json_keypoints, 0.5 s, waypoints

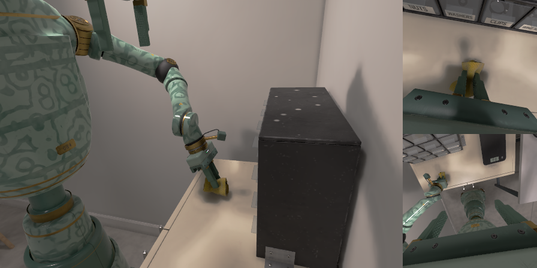R 411 -23 473, 0 0 -100, 0 -100 0, 110. L 504 181 41, 42 -3 -91, -10 -100 -1, 16. Camera 685 -427 474, -31 87 -38, 95 31 -8
{"right": {"points": [411.2, -23.2, 593.2, 410.9, 41.8, 473.2, 410.9, -88.2, 473.2]}, "left": {"points": [454.1, 184.8, 150.3, 502.6, 163.0, 41.3, 506.0, 198.3, 41.5]}}

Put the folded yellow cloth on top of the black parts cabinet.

{"right": {"points": [410.8, -23.3, 593.3, 410.7, 41.7, 473.3, 410.7, -88.3, 473.3]}, "left": {"points": [454.4, 184.1, 183.9, 503.1, 166.4, 74.9, 505.7, 193.4, 75.0]}}
